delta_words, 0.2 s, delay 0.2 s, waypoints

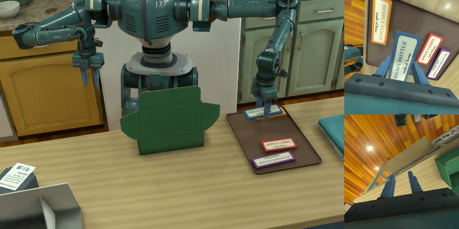R -354 896 1456, -2 100 -10, 99 0 -17, 35. L 298 972 1339, 0 100 0, 26 0 -97, 54. Base. Camera 1938, -3 59 81, 100 4 0

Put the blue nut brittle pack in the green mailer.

R right 0 L left 15 up 10 away 2 close 6 B500500500
